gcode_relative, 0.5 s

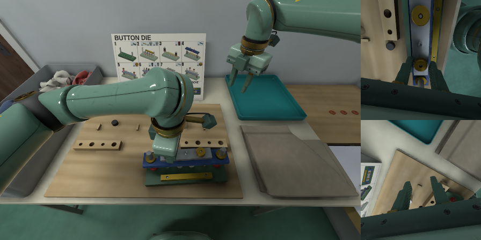R 579 -201 198, 0 0 -100, -74 -67 0, 39. L 356 23 137, 0 0 -100, -98 18 0, 34. Base. Head 0 50. Camera 172 0 499, 64 0 -77, 0 -100 0

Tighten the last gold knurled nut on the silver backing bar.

T2 G91 G1 X0.1 Y0.3 Z0.0 A0.1 B0.0 C62.0 S34.2
